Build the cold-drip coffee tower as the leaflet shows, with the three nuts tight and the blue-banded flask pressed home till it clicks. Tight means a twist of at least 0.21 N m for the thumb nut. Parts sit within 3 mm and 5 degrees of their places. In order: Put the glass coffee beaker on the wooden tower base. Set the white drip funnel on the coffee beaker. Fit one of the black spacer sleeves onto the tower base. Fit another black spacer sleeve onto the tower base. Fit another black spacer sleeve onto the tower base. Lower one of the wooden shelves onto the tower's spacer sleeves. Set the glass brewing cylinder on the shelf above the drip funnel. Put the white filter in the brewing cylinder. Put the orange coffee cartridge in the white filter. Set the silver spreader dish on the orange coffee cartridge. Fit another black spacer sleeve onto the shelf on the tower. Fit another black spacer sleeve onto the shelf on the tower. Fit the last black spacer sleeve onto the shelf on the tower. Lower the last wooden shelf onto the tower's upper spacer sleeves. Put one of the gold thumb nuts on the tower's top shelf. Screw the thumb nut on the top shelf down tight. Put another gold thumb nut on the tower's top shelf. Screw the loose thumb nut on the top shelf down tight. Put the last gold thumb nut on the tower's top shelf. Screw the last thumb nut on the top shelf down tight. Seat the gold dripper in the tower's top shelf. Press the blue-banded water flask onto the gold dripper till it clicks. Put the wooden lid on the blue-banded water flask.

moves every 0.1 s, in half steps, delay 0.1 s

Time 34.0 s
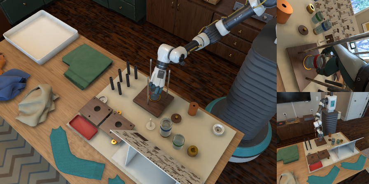C556 R514771437468595502493500400050t515512625i524578626m506577626r490543556l478542551e595733503

R506502502
R506506502
R504506500
R503506499
R503506499
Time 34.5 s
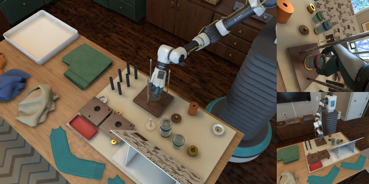C556 R514773437468595502493500400050t515512625i524578626m506577626r490543556l478542551e596733503

R504506500
R504504500
R502496501
hold
hold
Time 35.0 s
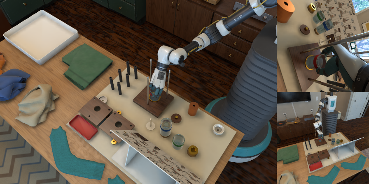C556 R514774437468595502493500400050t515512625i524577626m506577626r490543556l478542551e596734503

R504494500
hold
hold
hold
R503492499
R502488501
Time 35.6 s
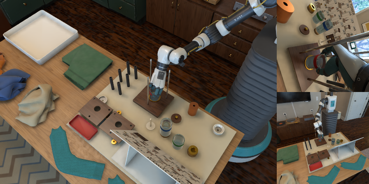C556 R514773437468595502493500400050t515512625i524577626m506577626r490543556l478542551e596734503

R502484501
R502486501
R504490500
R504496500
R504502501
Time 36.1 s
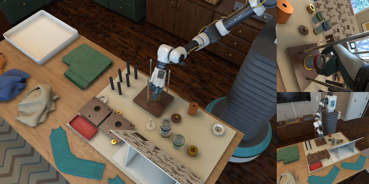C556 R514771437468595502493500400050t515512625i524577626m506577626r490543556l478542551e596733503

R504506501
R504508501
R504508500
R504506500
hold
